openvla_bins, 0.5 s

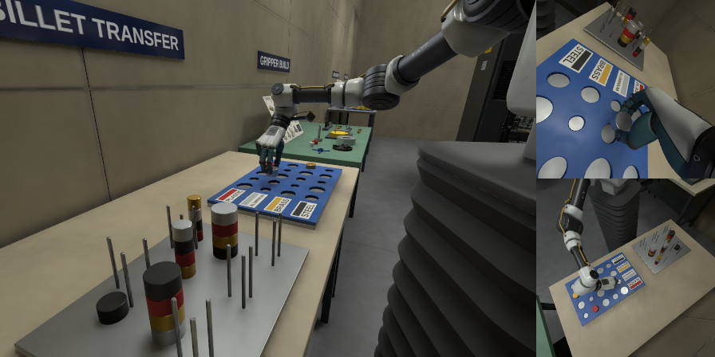R 15 -35 903, -3 94 34, -53 27 -80, 32, tips 15 23 124, 24 70 125, 6 70 125, -10 43 56, -22 41 51. Base. Camera 339, 3 -94 -34

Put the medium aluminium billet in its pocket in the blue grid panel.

132 139 142 127 130 129 44 128 128 128 128 128 128 128 128 128 128 128 128 128 128 128 128 128 128
